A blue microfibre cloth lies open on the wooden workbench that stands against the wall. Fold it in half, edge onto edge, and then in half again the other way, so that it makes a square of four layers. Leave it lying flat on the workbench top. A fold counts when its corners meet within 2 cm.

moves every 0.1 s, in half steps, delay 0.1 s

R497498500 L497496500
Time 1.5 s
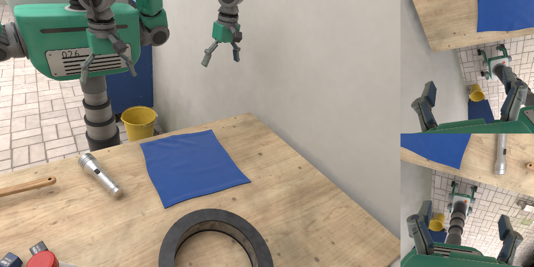C538 R441584408500600500415500448116e360504415 L524583452500600500415500448116e452501488

B505502500
B517507500
R500498500 B531513500
B541517500
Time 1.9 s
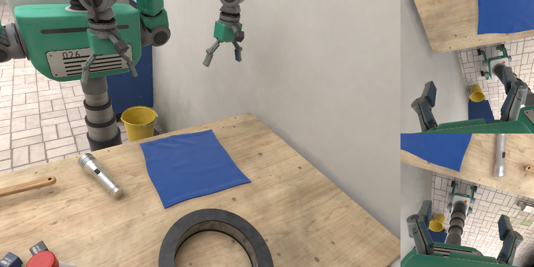C538 R444584405500600500415500448116e363505413 L527582449501600500415500448116e455501486

L511504501 B545519500
B541517500
B531512500
B516505500
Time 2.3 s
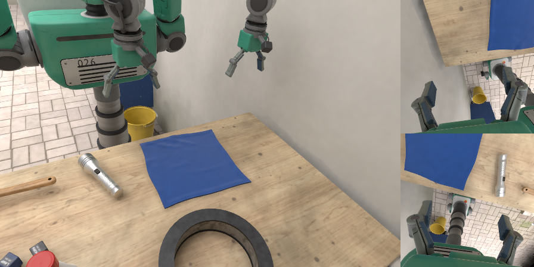C538 R462584393499600500415499448116e379505402 L545583437499600500415500448116e471501475

hold
hold
hold
hold
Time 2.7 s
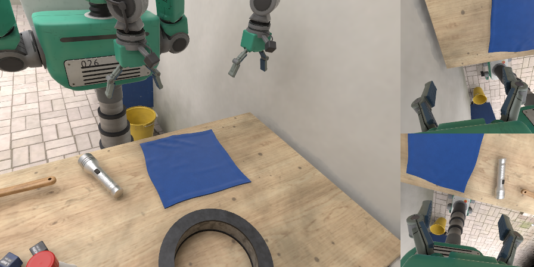C538 R462584392500600500415500448116e381504399 L545582436500600500415500448116e473501472

hold
L504500505
hold
hold
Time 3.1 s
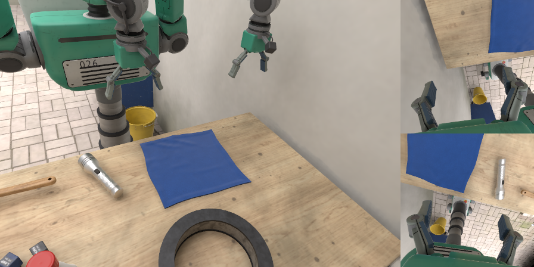C538 R463584392500600500415500448116e382504399 L546583436500600500415500448116e474501472

hold
R497506502500492500495 L489502496499516498491
R499514506498482501485 L481510492500532497482
R500522510497474500500 L473516491500536497500e513490523
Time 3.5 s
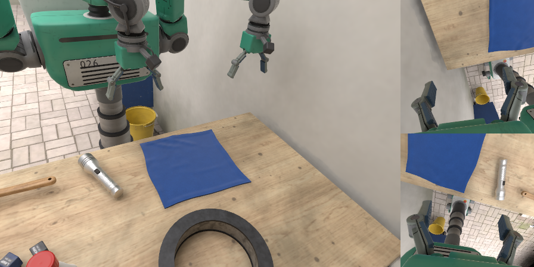C538 R463585392499600500417499444116e382505399 L545584435500600500411500455116e474500473

R501528512497468500478 L469522486499536498473e516488528
R501530512497466500500 L466524486498538497500e509492518
R503530510497466500490 L465526484499538496479
R502532509497464500500 L465526484500538497500
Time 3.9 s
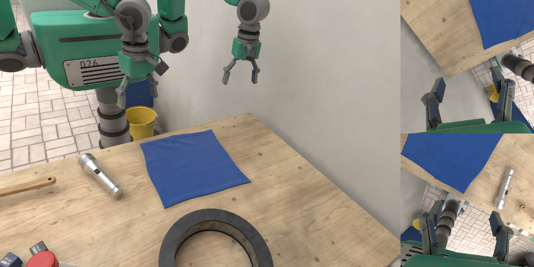C538 R464592394499600497432498426086e384507396 L539589432502600499402502482085e475498478

R499532508498464501489 L468526484499538498491
R500532510498466501500 L469528486499536498500
R500532510497466500490 L470528488498536497491
R499532508497464500500 L470528488498538497500
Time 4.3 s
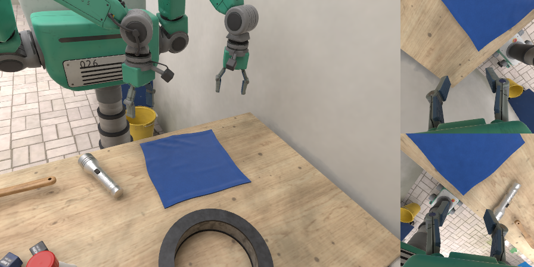C538 R465599396499600496454496411066e387510393 L532596429504600498401504510067e476497479

R501530507497464500490e514520479 L472530486499538498490
R501532507497466500500e514522479 L473532488499536498500
R499534506497466500489e514520482 L475534487499536498491
R499532506497464500500e515520483 L474534490498538497500
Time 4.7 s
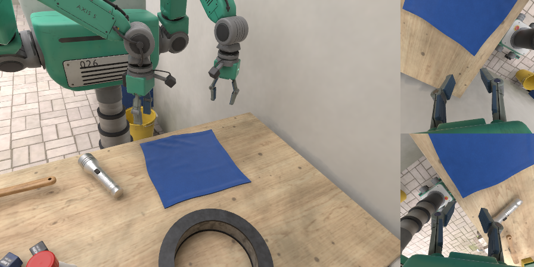C538 R466607397501600494479494402047e390513390 L526604426504600496407506537049e479497480

R499530506497464500500e515520483 L478534492498538497495
R499532506497466500500e515520483 L479536493500536497500
R498532504497466500500 L481538492500536497500
R498532504498466501500 L484540495499536498500
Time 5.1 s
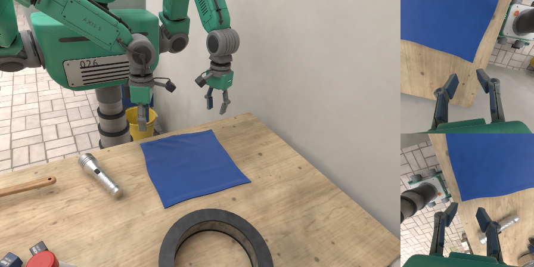C538 R466615399502600492506492401040e393517387 L522612424505600494422507562039e484498478

R498532504497466502500 L488538497498536497500
R498528504497468500500 L490536497498538497500
R497524502497472500500 L492532499499538498500
R497518500497478500500 L494524499499536498500
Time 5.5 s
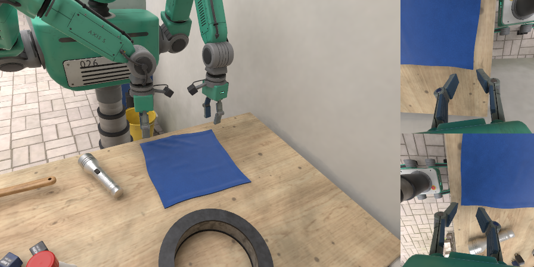C538 R466622399504600491531490405040e396521384 L520621423505600492443509581039e491500475

R498514501499484498500 L497516500498534497500
R497506502500492500500 L498506501499522498500
hold
R497496500
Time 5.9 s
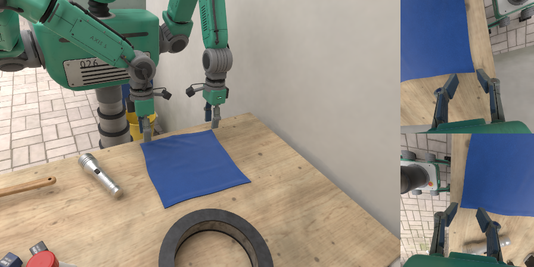C538 R466625399504599491540490409040e397522383 L520625423504599490460511591039e497502474

L496496501
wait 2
R496496501 L496496501
L494494502
R496494501
hold
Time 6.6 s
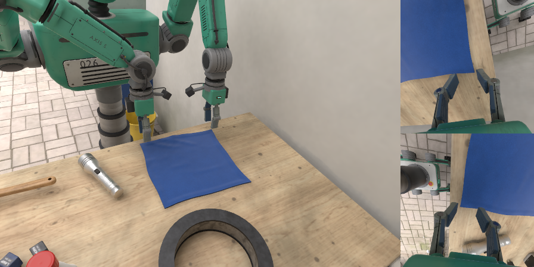C538 R466625399504599491540490409040e397522383 L520624423504599490460510591039e497502474

L498496501
R498498501
R497504502 L497502500
R496514501e507512492 L493512501
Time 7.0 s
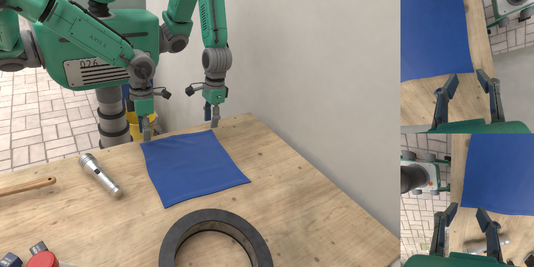C538 R466624399504599491540490409040e397522383 L520624423504599490460510591039e497502475

R496522501e511516491 L493522501
R497528500e515516496 L494528499
R497532500e516516498 L497530500
R497532502e518516497 L496530501
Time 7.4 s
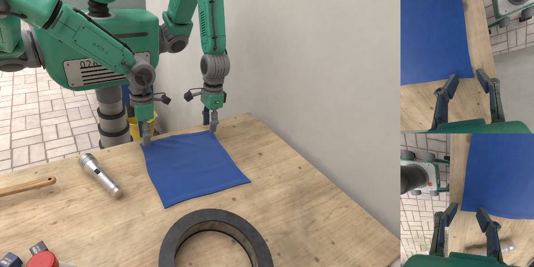C538 R466630399504599491540490409040e399524383 L519630423504599490460510591039e498504471

R497524502e515514496 L496524501
R496516501 L497514500
R497508500499500498490 L498506501499500498491
L500506497
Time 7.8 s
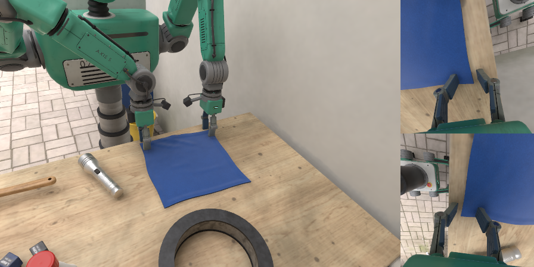C538 R465634400504599491540490409040e401526383 L518634423504599491460510591039e500506467

R499506493500500500481 L501506494500500500482
L502504493
R501506492497500500474 L504504492499500498474
R501504494 L501504494
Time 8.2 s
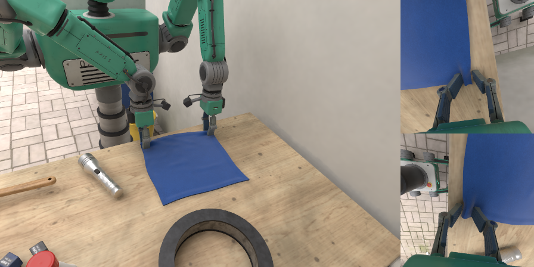C538 R466635399504599491540490409017e401527382 L519635422504599491460510591017e500507466

R499504498500500500493 L499504498500500500493
L499504498
R499504498
hold
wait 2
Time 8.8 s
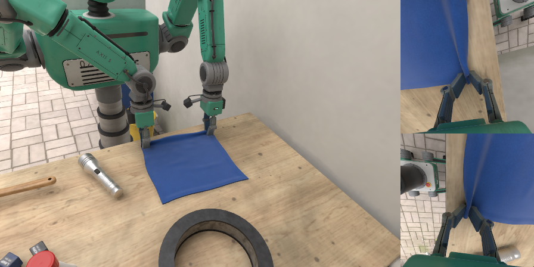C538 R466635398504599490540489409007e402527382 L519635422504599490460511591008e500507466

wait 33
L499502498500498500500
hold
L500502500500500500500
hold
hold
hold
hold
hold
hold
hold
hold
hold
hold
hold
hold
R499490496 L499488498
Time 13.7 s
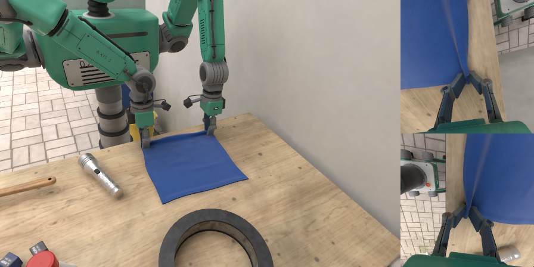C538 R466635398504599490540489409007e402527382 L519635422505599490460511591008e500507466

R501472492503498500500 L501472494503500500500
R503450485504498502500 L505452486504498502500e487488515
R508436474504498502500 L509436475505498504500e485486517
R515430458507498502500 L513430457507498502500e492494506
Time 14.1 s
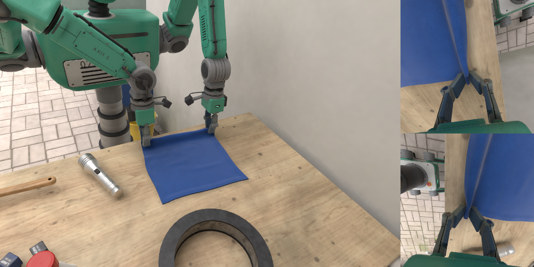C538 R467629396504600492541491409007e398526381 L520630420504600492459509591008e498505468

R522434440507500502500 L520434441507498502500e501504492
R527446424507500502500 L527448426507498502500e509518473
R530460418505498504500 L530460421507500502500e517530457
R528476425505498504500 L528476425505500504500e520536451
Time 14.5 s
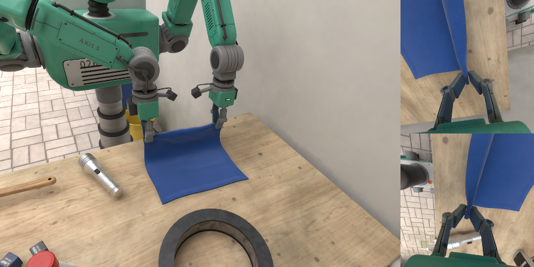C538 R472616384502600497541496409007e393528375 L525616408502600497458504591008e497505468

R524488436504498502500 L525488438504498502500e520538454
R513494465 L512494466e512526470
R503496490
hold
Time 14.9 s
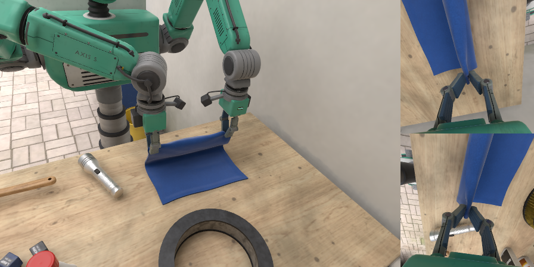C538 R477613370500600501543501410007e395534371 L530613394500600501457499590008e500512460

L498496504
hold
hold
L500498500
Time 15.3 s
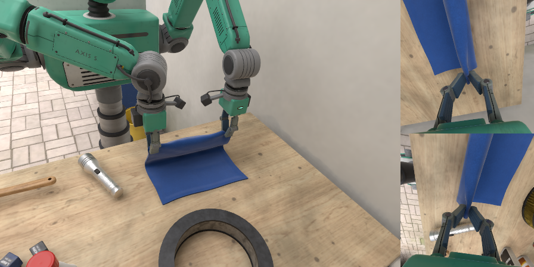C538 R477613370500600500543500410007e395534372 L530613395500600500457500590008e500511460

R498498501 L500498500
hold
hold
hold
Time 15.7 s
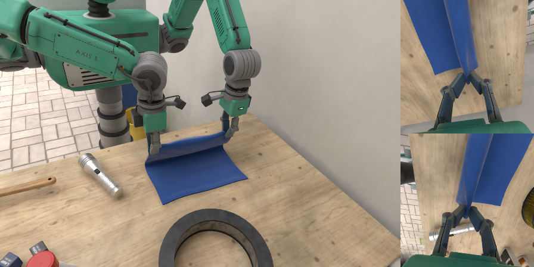C538 R477613370500600500543500410007e395534372 L530613394500600500457500590008e500512460

hold
hold
R505500481 L505500481
R515506458 L515506458
R522520443501502502500 L523518444500502500500
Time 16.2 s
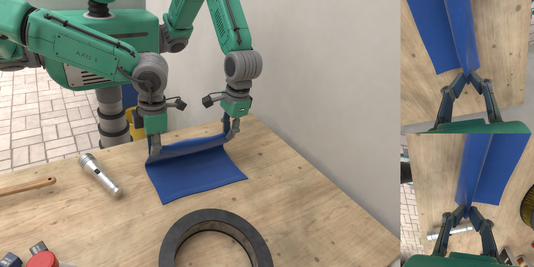C538 R478613368501600500543500410007e396535371 L531614392500600500457500590008e501513458

R522532440 L525530440500502500500
R519540450 L521540448
R515546461499502498500e525554486 L515546458
R509548473 L509546473499502498500
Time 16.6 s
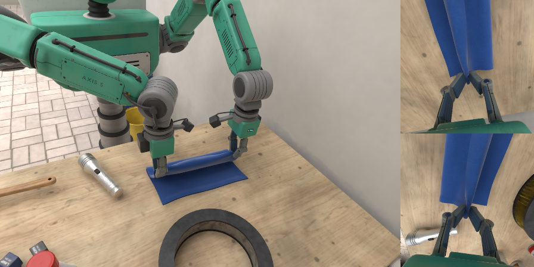C538 R483621355499600501542501409007e401543369 L536621379500600500458500591008e506523449

R503544485 L505542484
R499532496 L501530494
R498520501499500498522 L498520501500500500521
R498510504 L497508502
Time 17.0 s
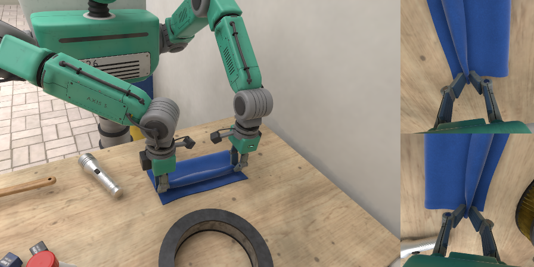C538 R484630352500600501541500409007e404550367 L538630376500600500459500591008e508531443

L498500501
hold
hold
hold
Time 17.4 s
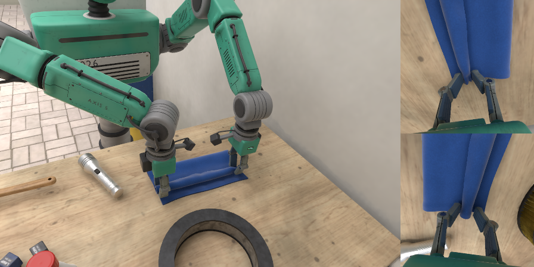C538 R484631352500600500541500409029e404551367 L538631376500600501459500591028e509532443

R499496498
R501494492 L501494494
R505488486 L505488486
R507470482 L507468479
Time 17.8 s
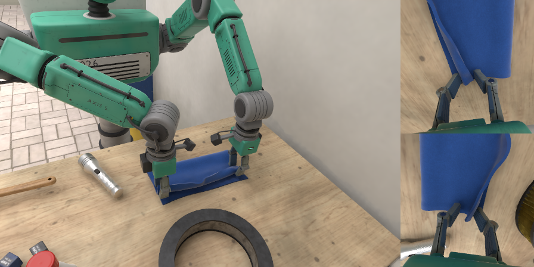C538 R485631351500600500541500409029e404551367 L538631375500600500459500591029e509532443

R505450481500500500512 L507452479500498500500
R493444488 L504456489500484503500
R479450499500500500524 L500472500501470504500
R466458501 L498480504502464506500
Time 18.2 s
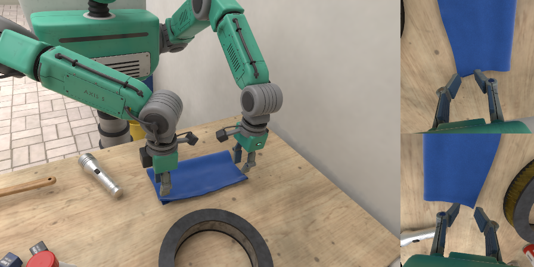C538 R485622348500600500541500409040e405549369 L540623371498600501452499588029e509533442

R460462501500500500514e465478487 L498480504502462506503
R457466500e461482485 L498480507502462506500
R454470500500500500513 L496482508502464506500
R453472501 L497484510502464506500
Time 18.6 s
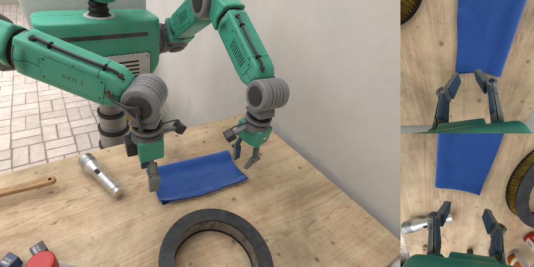C538 R477614348500600500541500409069e396543366 L540620372494600501429495570032e509532443

R453472501500500500512 L498484514502462506500e498502497
R453474501 L499486516502462506500
R452474499500500500513 L498488517502462506500
R452476499 L499492518503462508503
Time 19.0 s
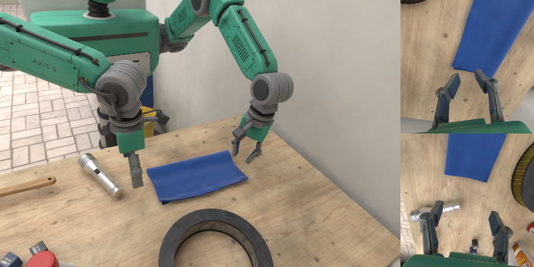C538 R467609348501600500541500409092e386536365 L540617375489599500413490548032e508530444

R450476501501500502513 L499496518503464508500
R451478502 L499500518502464506500
R451478502501500502504 L499502518502462506500
R450478501e460494493 L499506518502462506500
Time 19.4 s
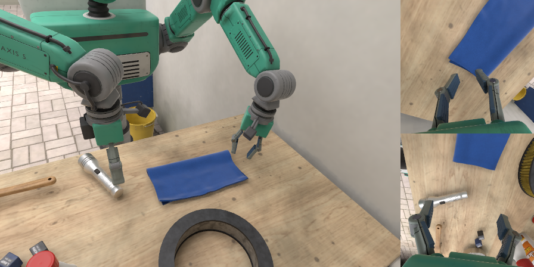C538 R457604348501600500541500409115e376532364 L540617378484599498403485521035e508528446

R450478501e457496493 L498508517502464506500
R453480501e459494496 L498508514502464506500
R453480501e460492498 L499510511502462506500
R456480501e463494498 L497510510501462507500
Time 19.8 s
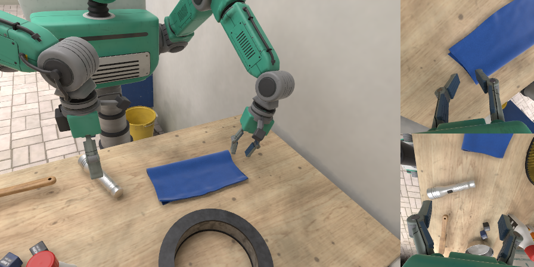C538 R446600348501600500541500409116e365529364 L540619381480598495402480493035e508527447

R460484501e467498500 L499510508501464507500
R468488502e477500500 L501508507502464506500
R477490503e484502499 L501504504502464506500
R488492501e496502498 L498500501501478504500
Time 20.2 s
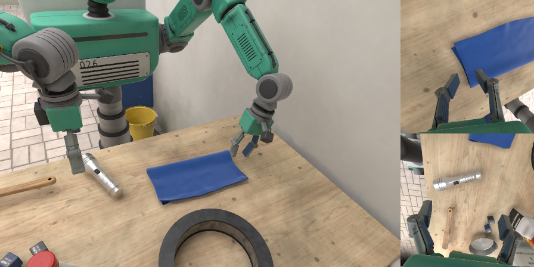C538 R438598348500600501541500409116e357527364 L540622382477597490409475466035e508526447

hold
hold
hold
hold
hold
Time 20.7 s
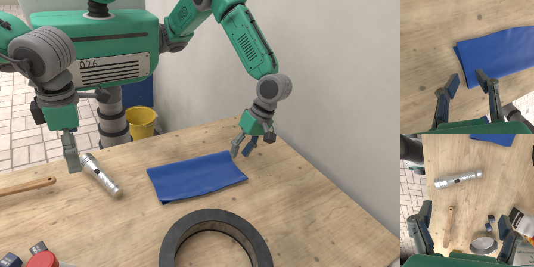C538 R437597347500600501541501409116e355527364 L540622382477597489412474460035e507526447

R501496504 L501496504
hold
L501496504
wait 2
L491508502
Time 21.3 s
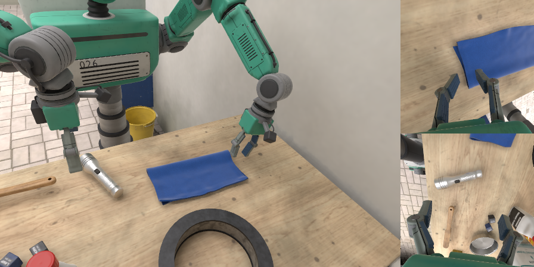C538 R438597348500600501541501409116e356527364 L540622383477597489412474460035e508526447

L486520501
L487530500
L493534501
L497538502500502500500
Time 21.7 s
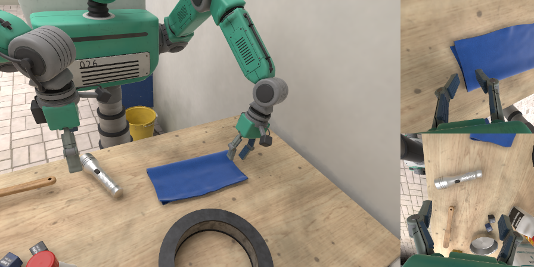C538 R438597348500600501541500409116e356527364 L538626382477597489412474460035e507527446

L500536503
L500524503
L500512503500500500493
hold
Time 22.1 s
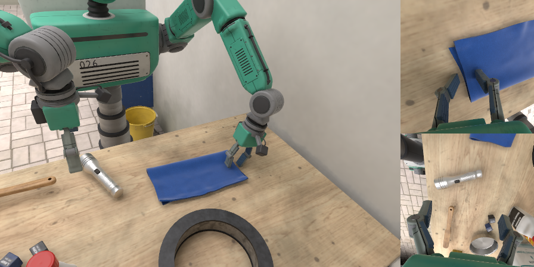C538 R438597348500600501541500409116e356527364 L538633382477597489412474461034e509531444

L494506499500500500485
hold
L492504499500500503476
L492504499
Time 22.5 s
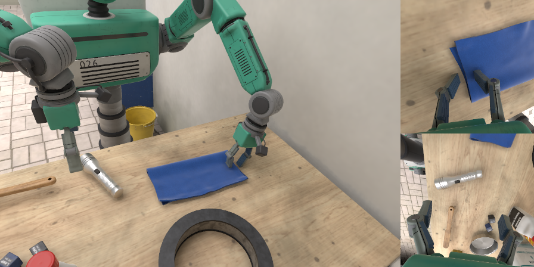C538 R438597348500600501541500409116e356527364 L538634382478597490411475461034e509531444

L492504499500500503471
hold
L497500502
R500496503 Le494508492
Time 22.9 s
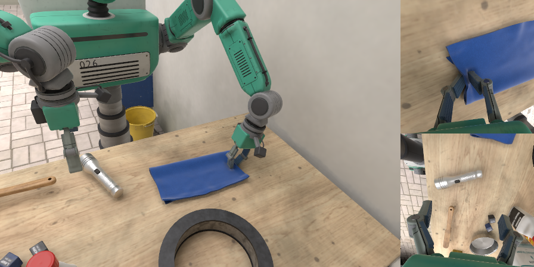C538 R438597348500600501541501409116e356527364 L537634382476597490412474461006e509532443

hold
hold
hold
hold
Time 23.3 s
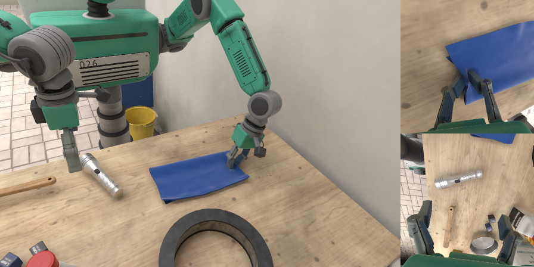C538 R438597348500600501541500409116e355527364 L537634382476597489412474461006e508532443

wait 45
Le515506503
Le539502518
Le556504527
Le562508531
